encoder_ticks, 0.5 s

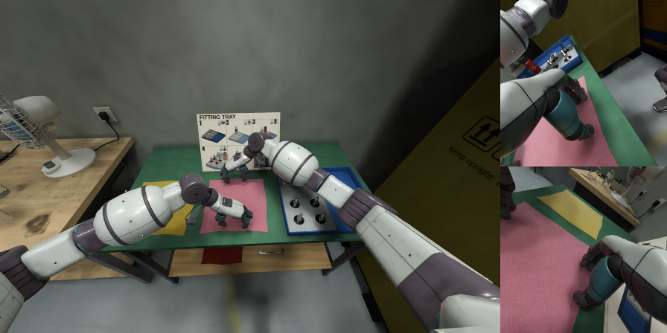R joints 65 21 -56 78 78 -70 -51, 713 42 21, 0 1 -100, 1 100 1, 61, tips 21 17 153, 34 99 155, 9 99 154. L joints 53 47 -62 118 73 -60 -34, 477 47 20, 0 -1 -100, 0 100 -1, 61, tips 21 -17 153, 34 -98 154, 9 -98 154. Torso joints 524. Base. Head -3 46. Camera 162 -4 680, 70 -3 -72, -5 -100 0
2785,2291,1411,2937,2930,1257,1473,61,21,17,153,34,99,155,9,99,154,2647,2579,1345,3387,2880,1363,1664,61,21,-17,153,34,-98,154,9,-98,154,524,0,0,2048,2017,2570

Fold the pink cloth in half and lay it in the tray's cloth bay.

2783,2289,1412,2932,2931,1260,1468,51,22,17,153,33,89,155,9,89,155,2645,2579,1345,3381,2883,1368,1657,52,22,-18,153,34,-91,155,9,-90,154,523,0,0,2048,2016,2569
